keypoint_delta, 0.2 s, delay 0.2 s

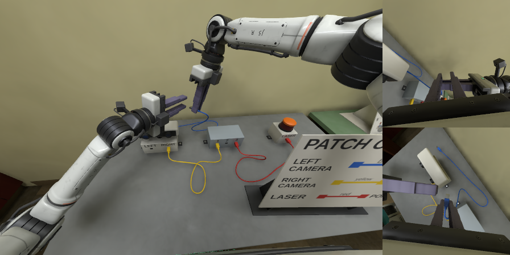R 21 316 414, -23 97 -7, 59 19 78, 14. L -34 283 410, 56 22 80, 14 -97 17, 26. Base. Head -4 46. Camera 556, 0 72 70, 100 0 0

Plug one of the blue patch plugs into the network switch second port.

R546558447518506534510499504 L497499494 E500499
